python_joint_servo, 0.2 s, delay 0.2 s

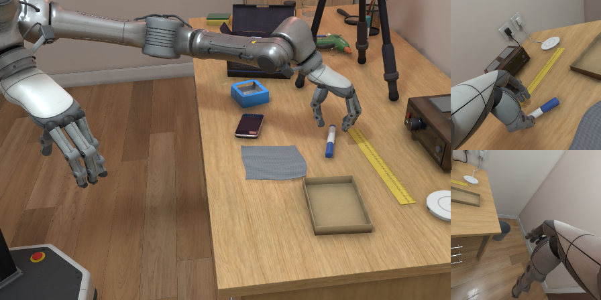R joints 108 37 -82 95 -105 79 -95, 595 53 247, 0 0 -100, 100 0 0, 104, tips 9 -10 133, 25 112 135, 7 113 135, -11 113 131. L joints 40 61 -25 65 50 -61 28, 726 666 60, 0 0 -100, -91 -41 0, 40, tips 14 -23 134, 25 -79 136, 6 -79 136, -11 -79 132. Torso joints 605. Camera 1196 -264 656, -56 63 -54, 77 63 -6
right.servo_j([1.884, 0.641, -1.439, 1.666, -1.839, 1.380, -1.666])
right.gripper.move(0.104)
right.move_thumb(0.009, -0.010, 0.133)
right.move_index(0.025, 0.112, 0.135)
right.move_middle(0.007, 0.113, 0.135)
right.move_ring(-0.011, 0.113, 0.131)
left.servo_j([0.695, 1.071, -0.436, 1.128, 0.869, -1.069, 0.491])
left.gripper.move(0.040)
left.move_thumb(0.014, -0.023, 0.134)
left.move_index(0.025, -0.079, 0.136)
left.move_middle(0.006, -0.079, 0.136)
left.move_ring(-0.011, -0.079, 0.132)
torso.move(0.605)

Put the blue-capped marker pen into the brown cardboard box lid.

left.servo_j([0.691, 1.064, -0.438, 1.117, 0.866, -1.059, 0.489])
left.gripper.move(0.035)
left.move_thumb(0.015, -0.027, 0.135)
left.move_index(0.025, -0.075, 0.136)
left.move_middle(0.006, -0.075, 0.136)
left.move_ring(-0.011, -0.075, 0.132)
